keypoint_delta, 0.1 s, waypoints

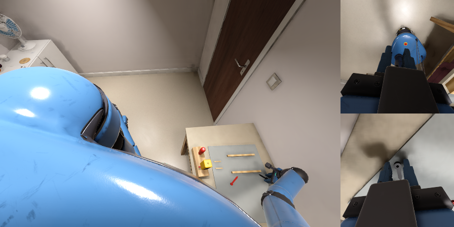R 650 923 55, 0 100 -1, -56 -1 -83, 27. L -306 743 337, 0 100 0, 99 0 15, 26. Base. Camera 948, 0 85 52, 100 0 0

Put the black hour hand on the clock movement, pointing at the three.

R500501499492501488508501513 L500500500 B500500500
